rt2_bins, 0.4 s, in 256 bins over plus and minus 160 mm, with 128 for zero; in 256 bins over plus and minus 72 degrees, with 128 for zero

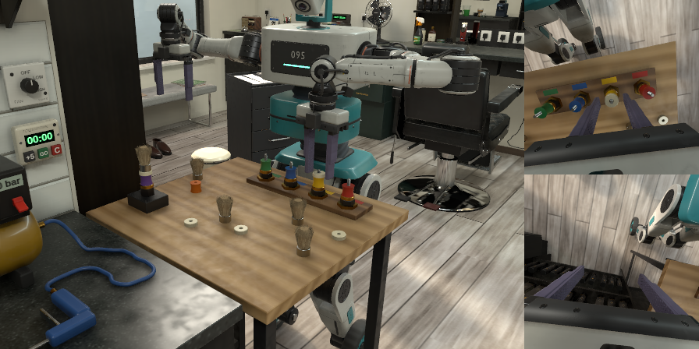R 256 -422 180, 0 0 -100, 0 100 0, 128. L 358 212 85, 0 0 -100, 12 99 0, 54. Base. Camera 1379 803 542, -74 -56 -37, -61 80 0

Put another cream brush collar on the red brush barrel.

0 128 128 128 128 128 128 0 130 130 140 128 128 128 147 128 128 128
